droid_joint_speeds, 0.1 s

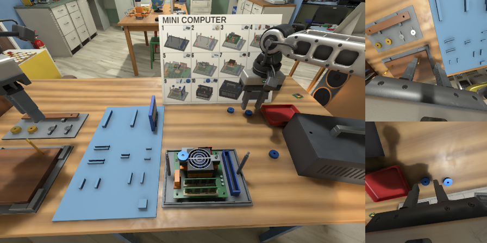R joints 93 48 -95 82 -88 88 -141, 513 -282 36, 0 0 -100, 8 100 0, 37. L joints 120 62 -107 106 -74 96 8, 409 300 147, 0 0 -100, -57 -82 0, 44. Torso joints 378. Base. Head -6 45. Camera 121 -8 369, 71 -7 -70, -10 -100 0

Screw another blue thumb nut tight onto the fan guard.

[0.00, 0.00, 0.00, -0.01, 0.00, 0.00, 0.00, 0.66, 0.00, -0.01, 0.00, -0.01, 0.00, 0.00, 0.00, 0.60, 0.000, 0.000, 0.000, 0.00, 0.00, 0.00]
